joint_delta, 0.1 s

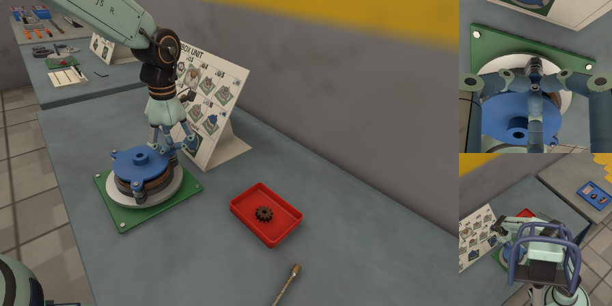R joints -31 14 106 -7 52 119, 378 228 87, 0 0 -100, 11 -99 0, 13, tips 0 -15 133, 13 7 132, -13 7 132. Torso joints 198. Base. Camera 350 -281 465, 28 73 -62, 94 -33 3

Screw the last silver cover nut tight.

R500499501500499215500t500500500i500500500m500500500
